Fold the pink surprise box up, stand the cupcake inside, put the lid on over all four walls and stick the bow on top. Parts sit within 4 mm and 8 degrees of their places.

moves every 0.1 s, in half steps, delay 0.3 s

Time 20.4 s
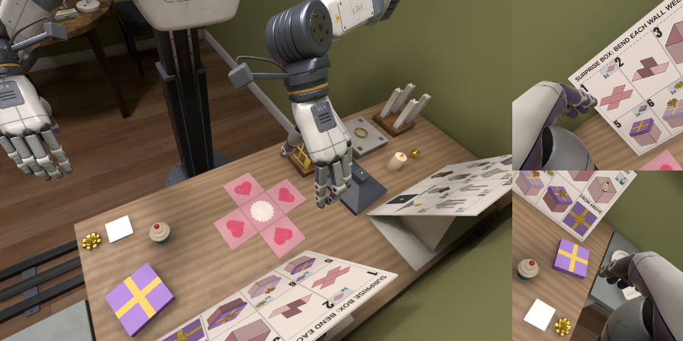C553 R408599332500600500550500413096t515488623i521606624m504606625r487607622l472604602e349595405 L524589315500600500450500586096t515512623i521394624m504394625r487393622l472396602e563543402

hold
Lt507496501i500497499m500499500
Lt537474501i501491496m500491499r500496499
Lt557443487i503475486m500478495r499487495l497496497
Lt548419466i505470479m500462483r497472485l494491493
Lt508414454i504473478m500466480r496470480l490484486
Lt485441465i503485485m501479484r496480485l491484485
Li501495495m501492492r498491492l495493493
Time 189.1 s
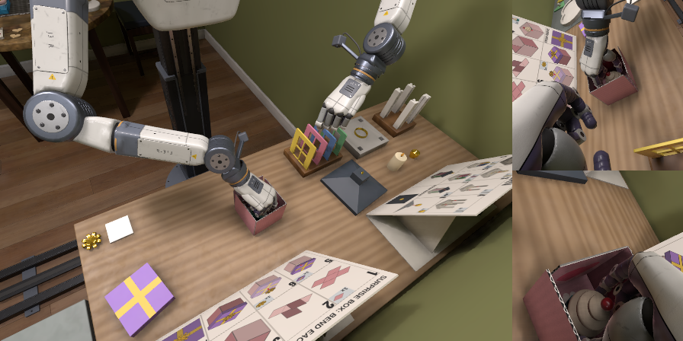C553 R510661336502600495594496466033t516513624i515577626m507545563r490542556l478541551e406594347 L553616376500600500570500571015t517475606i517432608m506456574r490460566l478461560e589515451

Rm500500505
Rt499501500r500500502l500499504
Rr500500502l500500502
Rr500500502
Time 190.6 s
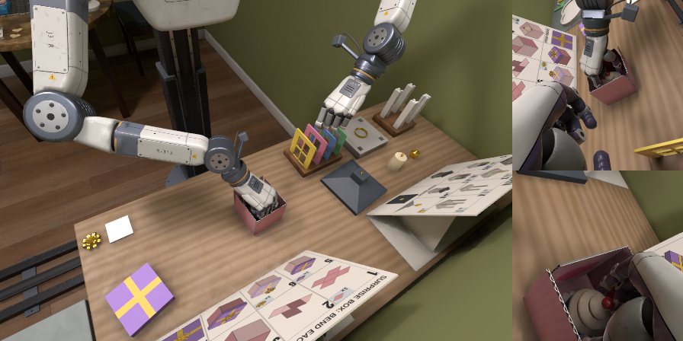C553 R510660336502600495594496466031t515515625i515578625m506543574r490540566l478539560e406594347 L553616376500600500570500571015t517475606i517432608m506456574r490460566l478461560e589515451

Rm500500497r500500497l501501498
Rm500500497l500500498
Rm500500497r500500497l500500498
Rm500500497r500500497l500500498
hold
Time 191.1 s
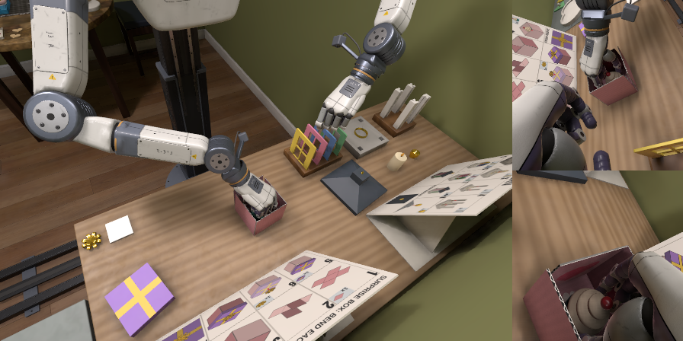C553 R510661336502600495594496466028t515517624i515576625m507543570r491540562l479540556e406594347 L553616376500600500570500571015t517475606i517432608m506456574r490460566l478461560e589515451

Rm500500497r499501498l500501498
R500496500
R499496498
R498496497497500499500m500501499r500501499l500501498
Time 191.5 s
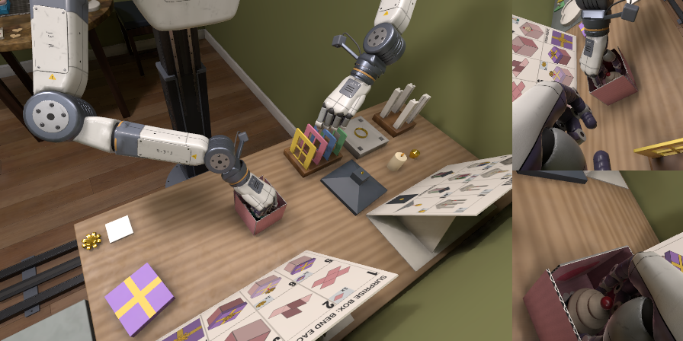C553 R510661336502600495594496466028t515517624i515576625m507543566r491540559l479540553e406594347 L553616376500600500570500571015t517475606i517432608m506456574r490460566l478461560e589515451

R497500495496500498500
R498500497
R498500497m500501499r500501499
R498500497499500498500
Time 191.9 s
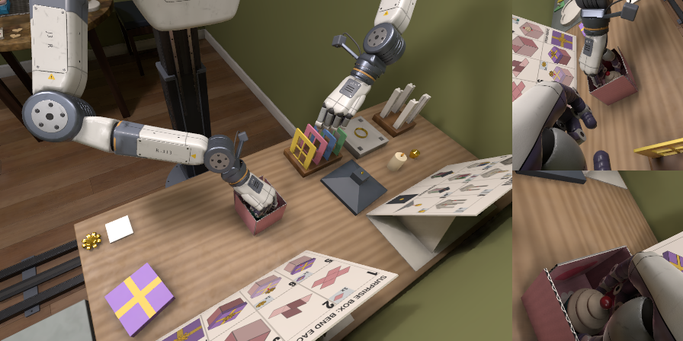C553 R510660336502600494594496466028t515517624i515576625m507544564r490541557l478541551e406594347 L553616376500600500570500571015t517475606i517432608m506456574r490460566l478461560e589515451

hold
R500502500
hold
hold
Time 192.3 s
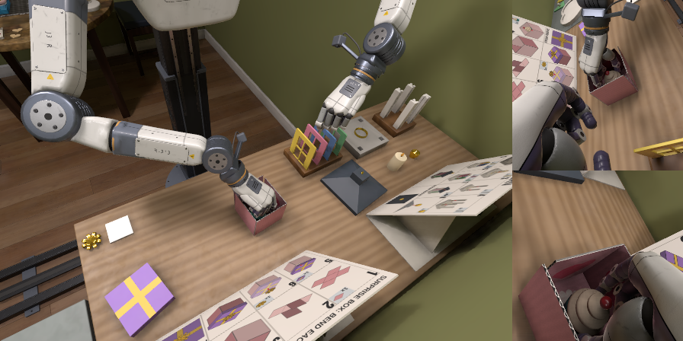C553 R510660335503600493594494466029t515517624i515576625m507545563r490542556l478542551e405594348 L553616376500600500570500571015t517475606i517432608m506456574r490460566l478461560e589515451

hold
Rt500505500i500496500
Rt501500500i500499500
Rt500498500i500502500
Rt500496500i500504500
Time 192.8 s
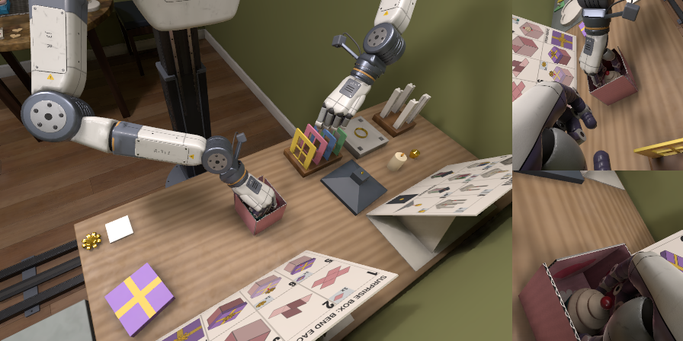C553 R510660335503600493594494466029t515517624i515576625m507545563r490542556l478542551e405594348 L553616376500600500570500571015t517475606i517432608m506456574r490460566l478461560e589515451

Rt500494500i500507500m500499503r500499502l500499501
Ri500505500m500499506r500497503l501498505
Rt500498500m500500506r500499506l500499504
Rm500500506r500500504l501498504
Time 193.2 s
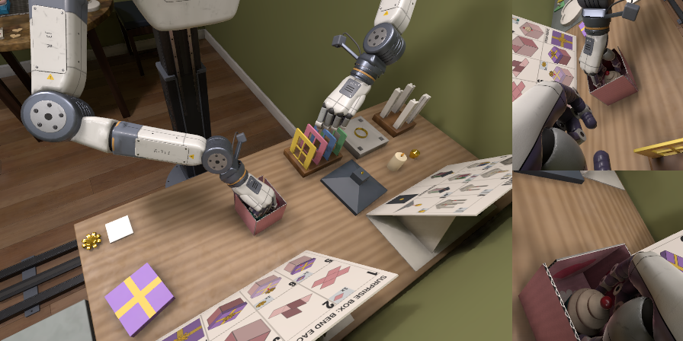C553 R510660335503600493594494466032t515514625i515578626m507545563r490542556l478542551e405594348 L553616376500600500570500571015t517475606i517432608m506456574r490460566l478461560e589515451

Rm500500505r500499503l500499504
Rm500499504r500500502l500499504
Rr500500502
Rr500500502
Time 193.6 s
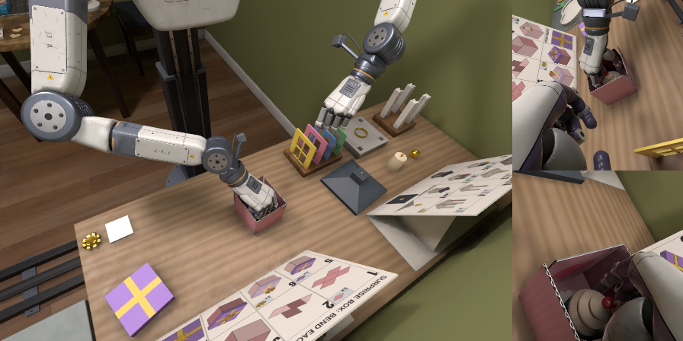C553 R510660335504600493594494466038t515510625i515583626m507544570r490540562l478540555e405594348 L553616376500600500570500571015t517475606i517432608m506456574r490460566l478461560e589515451

Rm500500501r500500502
hold
R500496500
R500492500
R501486502r500500501
R501480502
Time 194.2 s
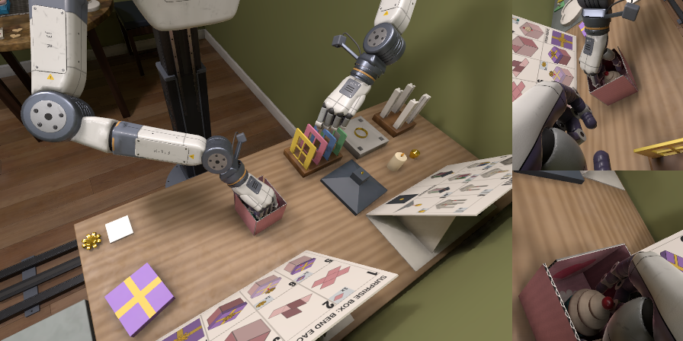C553 R510660335504600493594494466038t515510625i515583626m507543574r490540565l478539559e405594348 L553616376500600500570500571015t517475606i517432608m506456574r490460566l478461560e589515451

R501472502
R500462500
R500454500
R498442497
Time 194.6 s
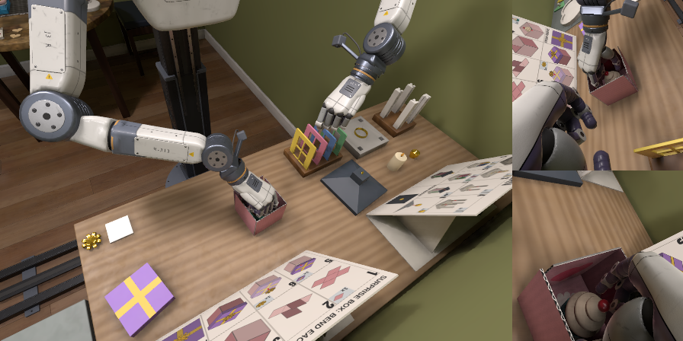C553 R510658335504600493594494466038t515510625i515583626m506543574r490540566l478539559e404594347 L553616376500600500570500571015t517475606i517432608m506456574r490460566l478461560e589515451

R486426490e484466472
R471412478500502500500
R451420462501506502500
R435444449503512501500
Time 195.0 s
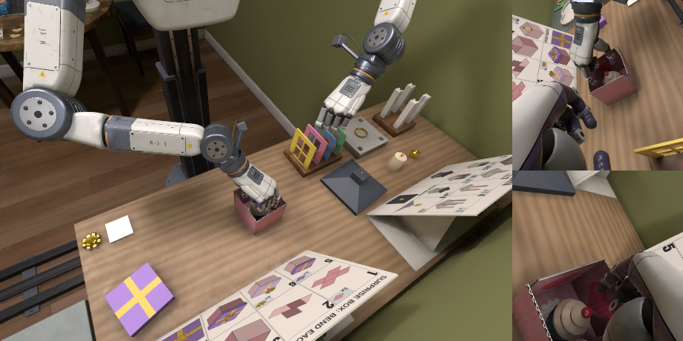C553 R510649335504600493594494466038t515510625i515583626m506543574r490540566l478539559e403591345 L553616376500600500570500571015t517475606i517432608m506456574r490460566l478461560e589515451

R423464438504516502500
R420474433504516502500
R419484431504516502500e433460496
R418492430503516501500
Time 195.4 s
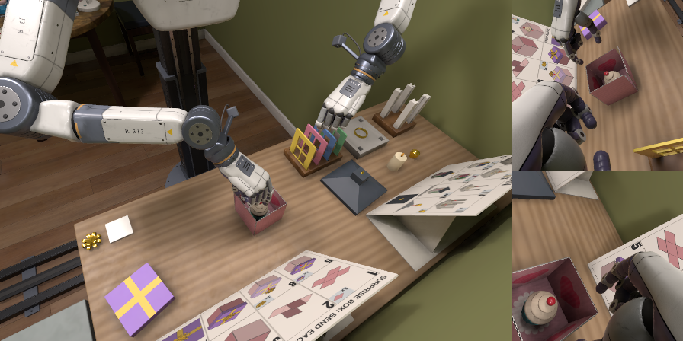C553 R502634329503600493592494462038t515510625i515583626m506543574r490540566l478539559e395583340 L553616376500600500570500571015t517475606i517432608m506456574r490460566l478461560e589515451

R421500430504516499500
R421506430503516501500
R423514431503518501500
R423518433503518501500
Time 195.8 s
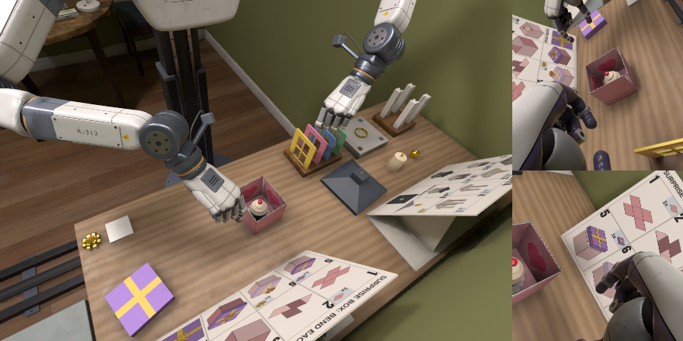C553 R486630316502600495588496452038t515510625i515583626m506543574r490540566l478539559e381576339 L553616376500600500570500571015t517475606i517432608m506456574r490460566l478461560e589515451

R423522433503516501500
R423522433503516501500
R424528435503516501500e476482506
R426534438503516501500
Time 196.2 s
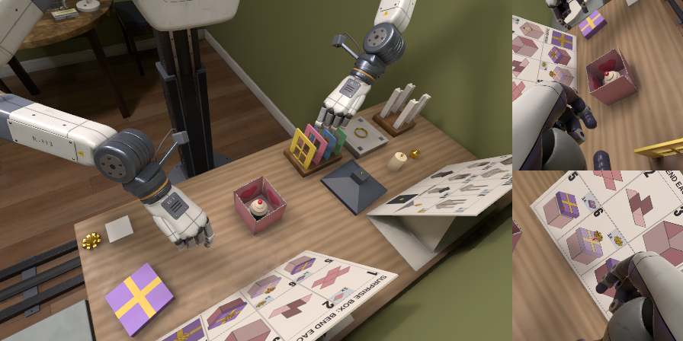C553 R470633302501600497581497442038t515510625i515583626m506543574r490540566l478539559e372571341 L553616376500600500570500571015t517475606i517432608m506456574r490460566l478461560e589515451

R428542442503514501500
R432546447503510501500
R443548456
R455550468
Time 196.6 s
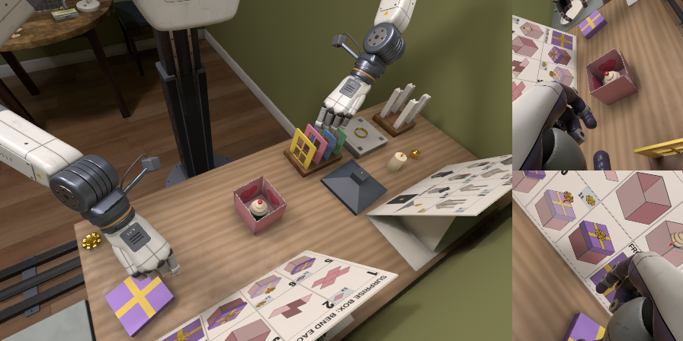C553 R455638290501600499575499434038t515510625i515583626m506543574r490540566l478539559e366568343 L553615376500600500570500571015t517475606i517432608m506456574r490460566l478461560e589515451

R474544482
R483532489
R492518496
hold
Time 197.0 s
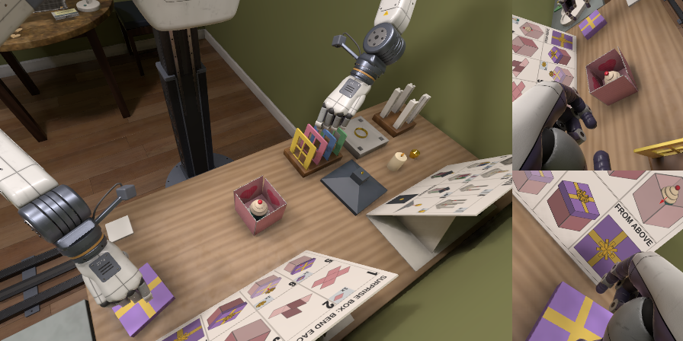C553 R444647281500600501572500430038t515510625i515583626m506543574r490540566l478539559e365569344 L553616376500600500570500571015t517475606i517432608m506456574r490460566l478461560e589515451

hold
hold
Rt500498500i500503500m500500501
Rt500488500i501515497m499505512r500500504l501500502
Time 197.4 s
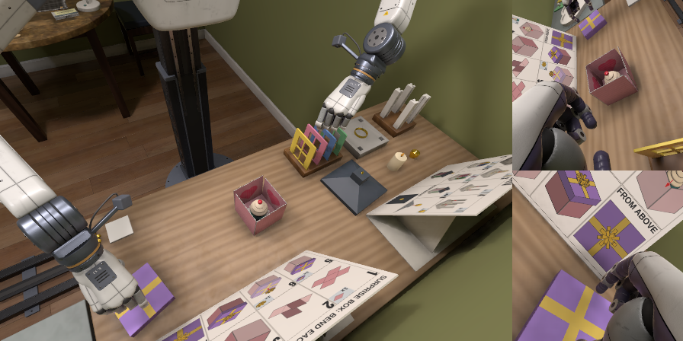C553 R441652279500600500572500430038t515510625i515583626m506543574r490540566l478539559e366570344 L553616376500600500570500571015t517475606i517432608m506456574r490460566l478461560e589515451

Rt500472495i503527493m498525533r498510529l501500515
Rt500462486i505534487m497564537r496543547l497521541
Rt498468484i505529486m499577519r495580534l490561538
Rt499482487i503519488m500555500r498571509l490584504
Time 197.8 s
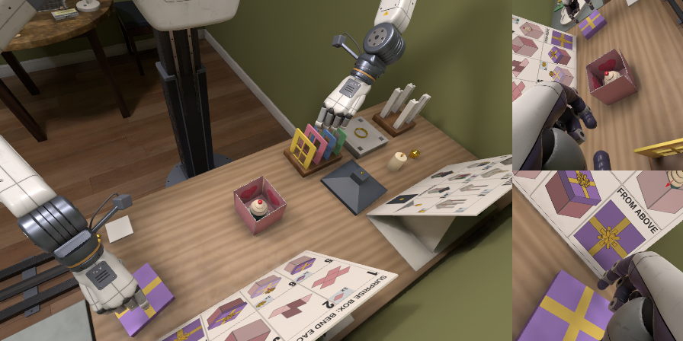C553 R441652279500600500572500430052t515503625i516593624m506546583r490540570l479538561e366570344 L553616376500600500570500571015t517475606i517432608m506456574r490460566l478461560e589515451

Rt501493494m500524494r502541493l494561483
Rt501497496m500509495r502517492l500523485
Rt501499498m500505497r501510495l501506493
R500502500t500507507i500489510m500496504r500499503l502497503
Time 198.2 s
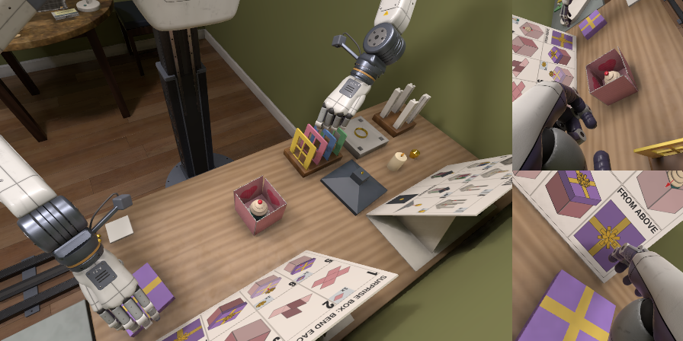C553 R441652279500600500572500430096t514465609i521628608m504624612r486617611l469612596e366570344 L553616376500600500570500571015t517475606i517432608m506456574r490460566l478461560e589515451

R500510500t500510509i500493507r500497504l501498502
R498520501t500503503i500499501m500499501r500495504l501497504
R499528503t500500499i500496502m500496503r500495504
R498534501t500501500i500495503m500495504r500495504l501497503
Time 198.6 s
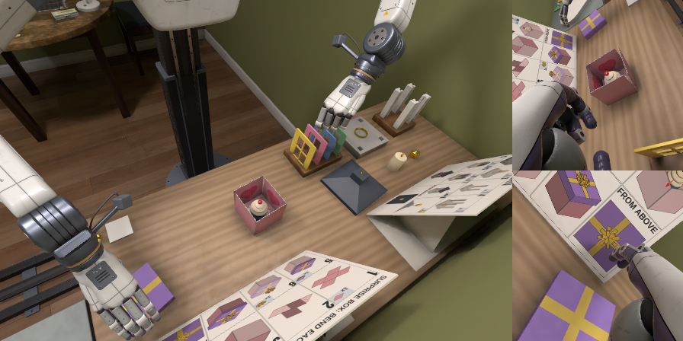C553 R441652279500600500572500430096t515468611i521625612m504627611r487627609l470621588e366570344 L553616376500600500570500571015t517475606i517432608m506456574r490460566l478461560e589515451

R500540500l501497503
R500542500t500503502m500497502r500498501
R501540502t500503502
R500532500i500501499l500499501
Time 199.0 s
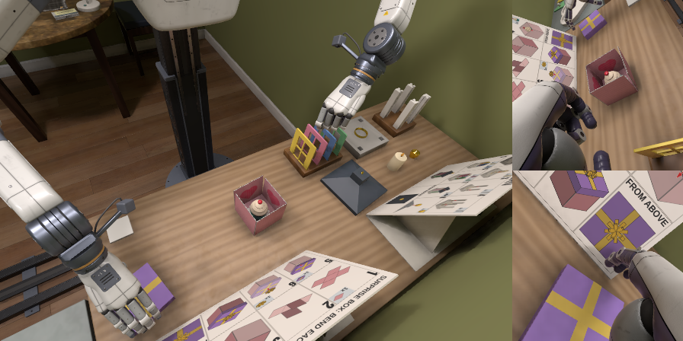C553 R441658280500600500572500430096t515471613i521619615m504621616r487621614l471618591e368573345 L553616376500600500570500571015t517475606i517432608m506456574r490460566l478461560e589515451

R500522500i500498501m500498501
R502512499i500500501m500500501
R500506500t500502501m500499500
Rt500501500m500501500
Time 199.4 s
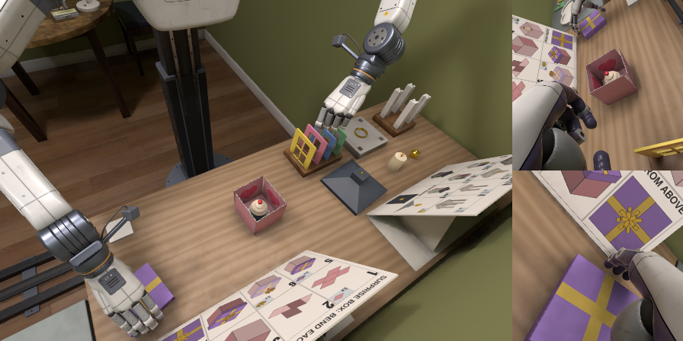C553 R442665280500600500572500430096t515475615i521619616m504619617r488619614l472616593e371576345 L553616376500600500570500571015t517475606i517432608m506456574r490460566l478461560e589515451

Rt500499500
Rt500499500
Rt500502502i500492505m500493504r500494504l500494505
R500502500t500512507i500486508m500487508r500488507l500489509
Ri500487507m500487507r500488506l500489508
Rt500509505m500494503r500495503l500495503
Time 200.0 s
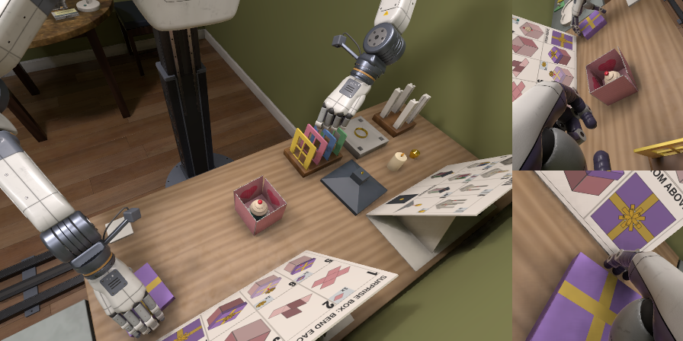C553 R442666280500600500572500430096t515475616i521619617m504620618r488619614l472616593e372577345 L553616376500600500570500571015t517475606i517432608m506456574r490460566l478461560e589515451

R500502500t500508503i500496502m500500499r500494501l500496503
Rt501513504i500494502m500500499
Ri500493503
Rr500498501
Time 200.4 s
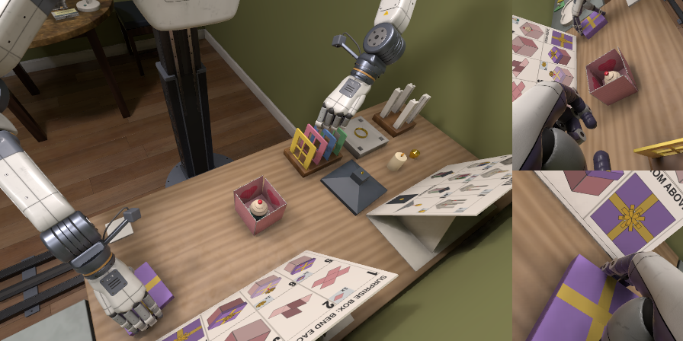C553 R442666280500600500572500430096t515481621i521609623m504607625r488607621l472604602e372577345 L553616376500600500570500571015t517475606i517432608m506456574r490460566l478461560e589515451

Rr500497501
hold
Rt500513504i500492503m500499501r500497501
Rt500514504i500491503m500498501
R500502500t500516504
R500498500
R500494500t500518505i500490503m500498500
R500488500
R498482501e492486496
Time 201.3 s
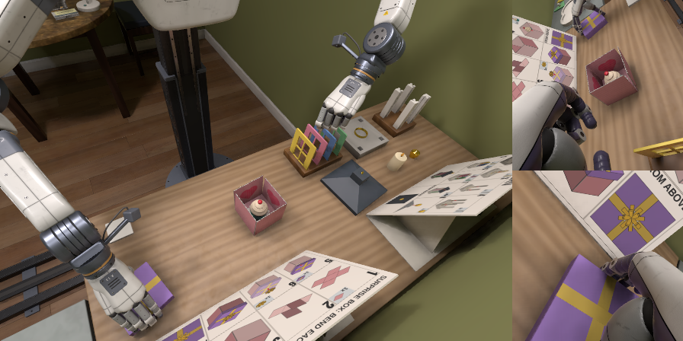C553 R441666280500600500572500430096t515484621i521609623m504607625r487606621l472602604e372577345 L553616376500600500570500571015t517475606i517432608m506456574r490460566l478461560e589515451

R497480499
R499482498m500496501r500496501
R500486500t500513504r500496501
R500492500t501513503i500490503m500494501r500499500l501496502
